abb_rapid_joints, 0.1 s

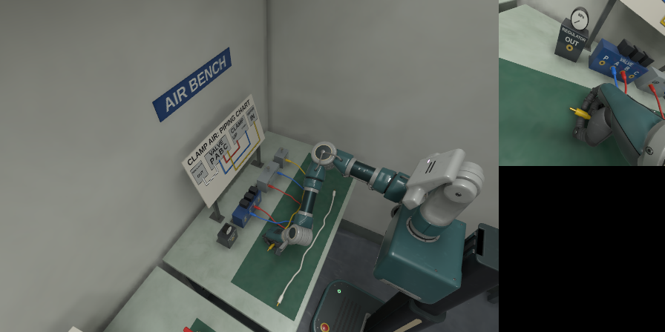R joints 90 10 -122 109 -140 74 -47, 474 86 -5, 3 16 -99, 97 -22 0, 7, tips 18 31 106, 18 62 108, 6 43 74, -10 41 66, -21 39 59. Torso joints 677. Base. Camera 225 516 1081, 41 -54 -74, -84 -55 -7
MoveAbsJ [90.3,10.3,-121.7,109.3,-139.7,74.2,-46.7], vmax, fine, tool0;
g_MoveTo 6.8;
Set_thumb [17.7,31.0,106.0];
Set_index [18.3,62.2,107.5];
Set_middle [6.5,43.4,74.0];
Set_ring [-9.9,40.5,66.0];
Set_little [-21.5,38.7,59.4];
Set_torso [676.9];
Set_base [0.0,0.0,0.0];

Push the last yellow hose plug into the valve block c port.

MoveAbsJ [90.2,10.3,-121.7,109.2,-139.8,74.2,-46.6], vmax, fine, tool0;
g_MoveTo 3.1;
Set_thumb [17.6,32.7,106.2];
Set_index [18.2,57.1,107.5];
Set_middle [6.5,43.5,74.2];
Set_ring [-9.9,40.5,65.4];
Set_little [-21.3,38.7,59.4];
Set_base [-0.1,0.1,0.0];
